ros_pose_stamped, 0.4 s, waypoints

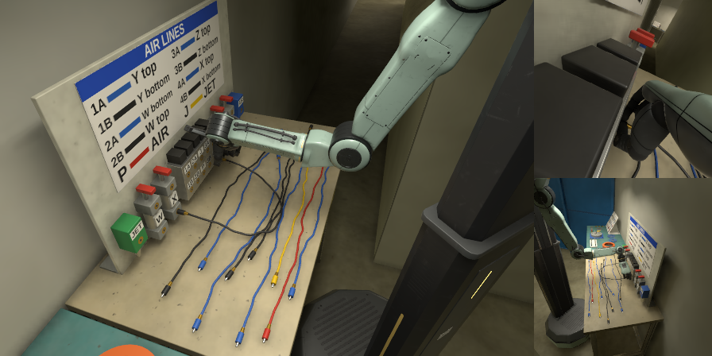R 562 300 47, 19 17 -97, 67 -74 0, 0, tips 23 42 128, 25 68 131, 8 54 76, -13 52 67. Base. Camera -316 602 762, 66 -36 -66, -48 -88 0
pose: {position: {x: 0.5624, y: 0.2995, z: 0.0472}, orientation: {x: -0.925, y: -0.357, z: -0.119, w: 0.044}}
gripper: {position: 0.0000}
thumb: {thumb_x: 0.0227, thumb_y: 0.0417, thumb_z: 0.1283}
index: {index_x: 0.0250, index_y: 0.0676, index_z: 0.1305}
middle: {middle_x: 0.0081, middle_y: 0.0541, middle_z: 0.0757}
ring: {ring_x: -0.0135, ring_y: 0.0518, ring_z: 0.0670}
base: {forward: 0.0000, left: 0.0000, turn_left: 0.000}

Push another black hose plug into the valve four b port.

pose: {position: {x: 0.5661, y: 0.3029, z: 0.0472}, orientation: {x: -0.925, y: -0.358, z: -0.120, w: 0.045}}
thumb: {thumb_x: 0.0264, thumb_y: 0.0576, thumb_z: 0.1201}
index: {index_x: 0.0279, index_y: 0.0515, index_z: 0.1194}
middle: {middle_x: 0.0081, middle_y: 0.0541, middle_z: 0.0758}
ring: {ring_x: -0.0134, ring_y: 0.0518, ring_z: 0.0671}
base: {forward: 0.0003, left: 0.0000, turn_left: 0.000}
